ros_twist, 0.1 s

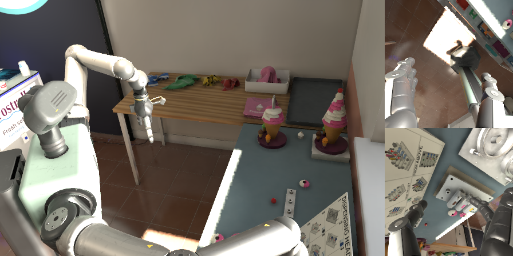R 586 -368 958, 1 26 -97, -100 3 0, 86, tips 0 -54 145, 23 102 130, 0 50 147, -23 102 129. L 347 320 1158, 0 0 -100, 0 -100 0, 126, tips 0 76 145, 23 -74 147, 0 -74 147, -23 -74 147. Base. Camera 279 -844 1902, 18 81 -55, 95 -28 -10

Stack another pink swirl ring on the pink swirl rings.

right_twist: {linear: {x: -0.028, y: -0.187, z: -0.035}, angular: {x: -0.23, y: -0.08, z: 1.07}}
right_gripper: {position: 0.082}
right_thumb: {thumb_x: 0.000, thumb_y: 0.000, thumb_z: 0.000}
right_index: {index_x: 0.000, index_y: 0.000, index_z: 0.000}
right_middle: {middle_x: 0.000, middle_y: 0.000, middle_z: 0.000}
right_ring: {ring_x: 0.000, ring_y: 0.000, ring_z: 0.000}
left_twist: {linear: {x: 0.000, y: 0.000, z: 0.000}, angular: {x: 0.00, y: 0.00, z: 0.00}}
left_gripper: {position: 0.126}
left_thumb: {thumb_x: 0.000, thumb_y: 0.000, thumb_z: 0.000}
left_index: {index_x: 0.000, index_y: 0.000, index_z: 0.000}
left_middle: {middle_x: 0.000, middle_y: 0.000, middle_z: 0.000}
left_ring: {ring_x: 0.000, ring_y: 0.000, ring_z: 0.000}
cmd_vel: {linear: {x: 0.000, y: 0.000}, angular: {z: 0.00}}
